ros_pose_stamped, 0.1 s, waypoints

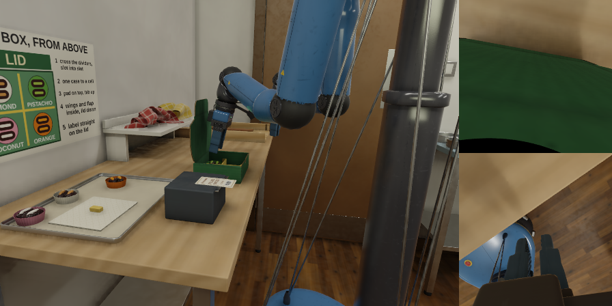R 295 -428 880, 8 -2 -100, -26 -97 0, 14. L 408 -51 884, 20 4 -98, 17 -99 0, 58. Base. Camera 41 814 1100, 34 -91 -24, -94 -35 3
right_pose: {position: {x: 0.2948, y: -0.4275, z: 0.8796}, orientation: {x: 0.990, y: -0.131, z: 0.042, w: 0.004}}
right_gripper: {position: 0.0143}
left_pose: {position: {x: 0.4082, y: -0.0510, z: 0.8838}, orientation: {x: -0.991, y: -0.083, z: -0.104, w: 0.009}}
left_gripper: {position: 0.0577}
base: {forward: 0.0000, left: 0.0000, turn_left: 0.000}

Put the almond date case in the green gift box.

right_pose: {position: {x: 0.2950, y: -0.4268, z: 0.8799}, orientation: {x: 0.990, y: -0.131, z: 0.044, w: 0.006}}
left_pose: {position: {x: 0.4058, y: -0.0470, z: 0.8863}, orientation: {x: -0.991, y: -0.088, z: -0.103, w: 0.011}}
base: {forward: -0.0001, left: 0.0001, turn_left: 0.000}
